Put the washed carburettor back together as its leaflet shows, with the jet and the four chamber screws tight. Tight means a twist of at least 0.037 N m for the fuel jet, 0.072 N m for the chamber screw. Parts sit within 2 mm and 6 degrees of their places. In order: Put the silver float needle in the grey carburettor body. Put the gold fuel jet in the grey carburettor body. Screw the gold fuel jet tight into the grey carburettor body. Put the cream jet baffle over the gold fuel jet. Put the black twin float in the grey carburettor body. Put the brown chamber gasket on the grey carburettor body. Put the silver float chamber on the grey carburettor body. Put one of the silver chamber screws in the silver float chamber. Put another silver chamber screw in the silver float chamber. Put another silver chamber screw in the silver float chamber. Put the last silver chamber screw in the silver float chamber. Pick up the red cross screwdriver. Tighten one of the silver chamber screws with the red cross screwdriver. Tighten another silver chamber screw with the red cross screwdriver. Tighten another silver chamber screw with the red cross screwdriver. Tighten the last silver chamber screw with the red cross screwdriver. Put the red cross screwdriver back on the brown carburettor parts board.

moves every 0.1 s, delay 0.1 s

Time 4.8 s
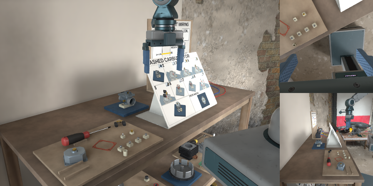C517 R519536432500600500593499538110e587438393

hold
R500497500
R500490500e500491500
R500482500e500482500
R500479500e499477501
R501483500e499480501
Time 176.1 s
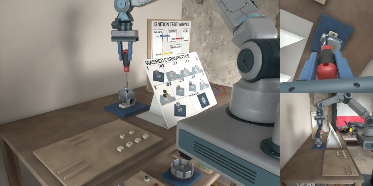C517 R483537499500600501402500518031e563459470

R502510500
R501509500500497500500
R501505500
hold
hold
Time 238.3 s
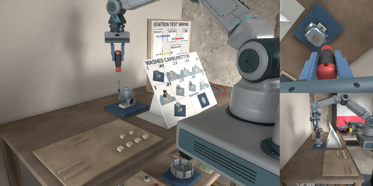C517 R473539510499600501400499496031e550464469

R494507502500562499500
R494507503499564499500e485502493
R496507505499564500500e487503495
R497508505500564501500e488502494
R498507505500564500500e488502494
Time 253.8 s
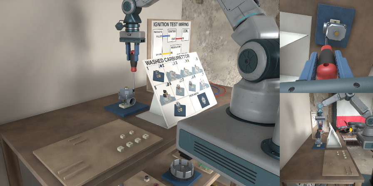C517 R490539509500600501425499566031e558452460

R496505505500557499500
R498505505500558499500
R499505505500558500500
R501505504500558500500
R501505504500558500500
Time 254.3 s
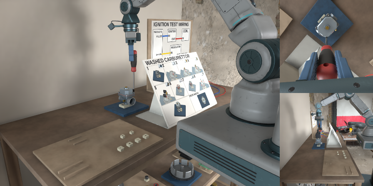C517 R489539511501600500505500600031e552452457

R502505504500558500500
R502505504500558500500
R503506503500558500500e493500496
R504506503500558500500
R504507502500557500500
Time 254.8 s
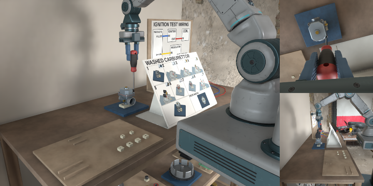C517 R490539513501600499587499549031e547451454

R504507501500557500500
R504507499500558500500
R504507499500558500500
R503507498500558500500
R502507497500558500500
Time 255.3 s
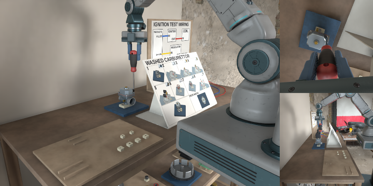C517 R493539512500600498584499445031e543449448

R502507497500558500500
R501506497500558500500
R501507496500558500500
R500506496500554500500
R500500497500535500500
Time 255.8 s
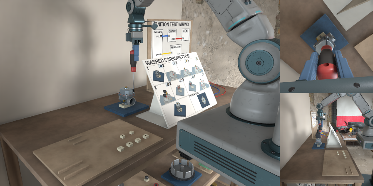C517 R494539510498600499500499400031e539448442

R500494499500511500500
R500492502500479500500
R500493504500454500500
R500498505500441500500
R498501505500438500500
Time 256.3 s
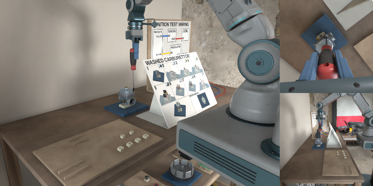C517 R494537511499600499539499408031e541448444

R497500503500438500500
R497500503500438500500
R496500502500438500500
R496500502499437500500
R495500500499437500500e510504513
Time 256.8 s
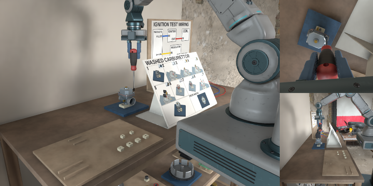C517 R492537513501600499598499482031e544449448

R495500499500438500500
R496500499500438500500
R496500498500438500500
R497500497500438500500
R498500495500438500500
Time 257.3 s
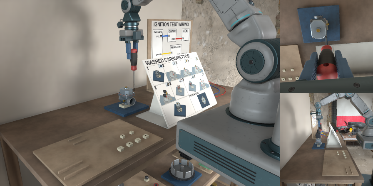C517 R490537512502600500561499579031e548451454

R499500494500437500500
R499500495500437500500
R500500495500438500500
R502500495500438500500
R503500495500438500500
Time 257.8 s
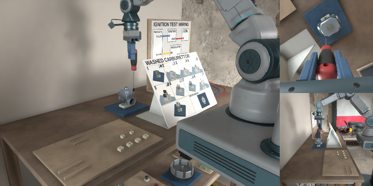C517 R489537509501600502448499585031e555451458

R503500497500438500500
R503500498500438500500e517505513
R504501499500441500500
R503505499500462500500
R500508499500484500500
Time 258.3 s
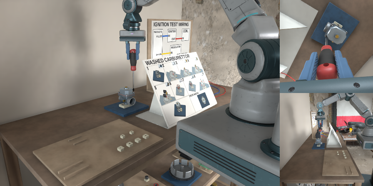C517 R491538508499600502400499508031e562452462

R499507500
R499504501
hold
hold
R498506501500525500500
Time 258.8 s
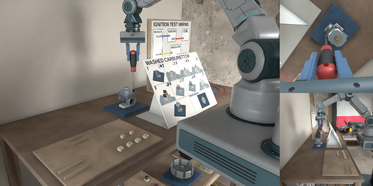C517 R491539508500600501400500502031e562453463

R497507502500549501500
R496507503500562500500
R496508504500563500500
R497508504500564500500
R498508504500564500500
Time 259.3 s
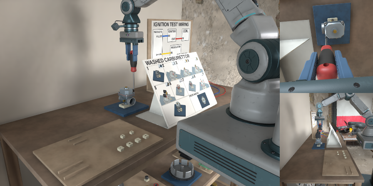C517 R489539509501600501436499577031e556452460

R499508505500564500500
R499508505500564500500
R500508505500564500500
R502508504500564500500
R503508504500564500500
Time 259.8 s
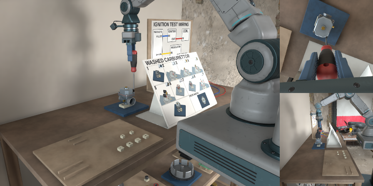C517 R489539512502600500549499587031e548451455

R504508503499564500500
R504508502499564500500
R505507501500564500500
R505507499500563500500
R506507499500563500500
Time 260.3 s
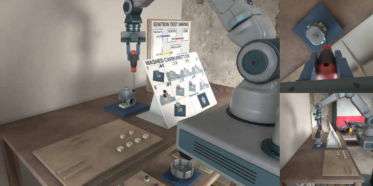C517 R492539513500600499600500507031e545450451

R505507498499564500500
R505508497499564499500e492498492
R503508497499564499500
R503508497499564499500
R501507496499564499500
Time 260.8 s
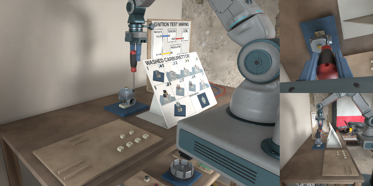C517 R494539511498600499543500409031e541448445

R500506496500560499500
R499500497500539499500
R499494499500513499500
R500493502500480500500
R500495503500454501500
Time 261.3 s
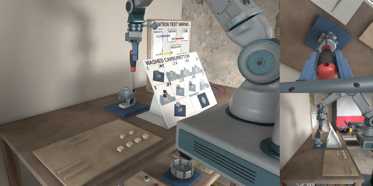C517 R494538510499600499492499400031e538448441

R500499505500441500500
R497500505500438500500
R496500504500438500500
R496500504500438500500
R496500503500438500500
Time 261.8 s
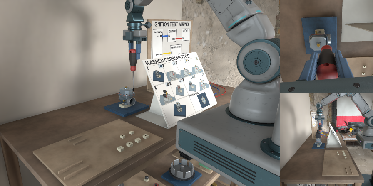C517 R493538512500600499581499442031e542448446

R495500502500437500500
R496500500500437500500
R496501499500438500500
R496501498500438500500
R496500497500438500500
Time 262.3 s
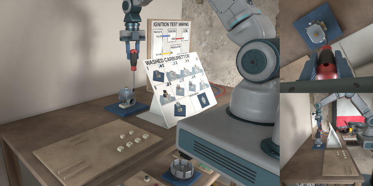C517 R490538513501600500583499555031e546450452

R497499496500438500500
R498500495500438500500
R499500495500437500500
R500499495500437500500e514501509
R501499495500438500500
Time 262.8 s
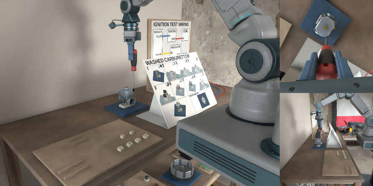C517 R489538511501600501500499600031e550450455

R502500495500438500500
R503500496500438500500
R504500496500438500500
R505500498500438500500
R504501498500441500500
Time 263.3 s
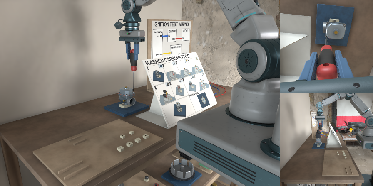C517 R490538508500600502411499546031e558451459

R503505499500461500500
R501509500
R500507500
R500505500500500499500
hold
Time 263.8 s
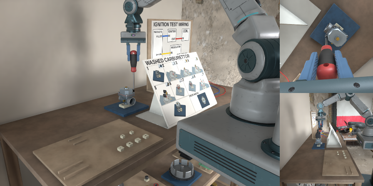C517 R491539508499600502400499502031e562452462

hold
hold
R498506501500525500500
R496507501500549500500
R495508502500563500500
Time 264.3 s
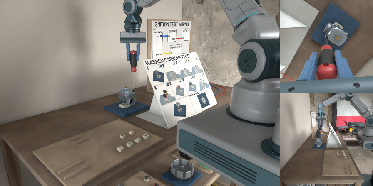C517 R490539508499600502403499523031e561452462

R495508503499564500500
R497508504499564500500
R498507504499563500500
R499507504500564500500
R500507504500564500500
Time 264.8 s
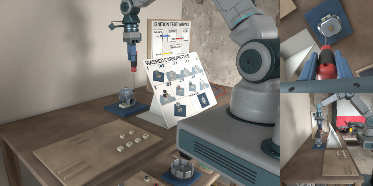C517 R489539510501600501475499597031e553451457

R501507505499564500500
R502507505499564500500e491502497
R502507503500564500500
R503507502500564500500
R503507501500563500500
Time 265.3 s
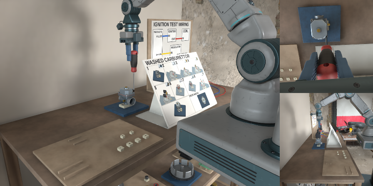C517 R491539512501600500582499558031e547451453

R504507501499563500500
R504507500499564500500
R505507499499564500500
R504507498500564500500
R503507497500564500500
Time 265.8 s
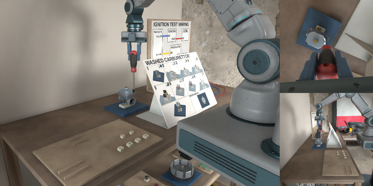C517 R493539512499600499589500454031e543449448

R503507497499564499500
R502507496499564500500
R502507495500564500500
R501506494500560499500
R500501496499539499500
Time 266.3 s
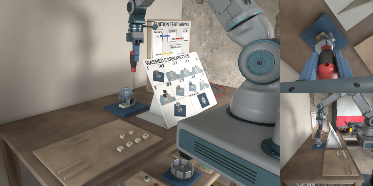C517 R494539510498600500511500401031e539448442

R500496499499513499500
R500494501499480499500
R500495503500454500500
R499498505500441500500
R498499505500438500500
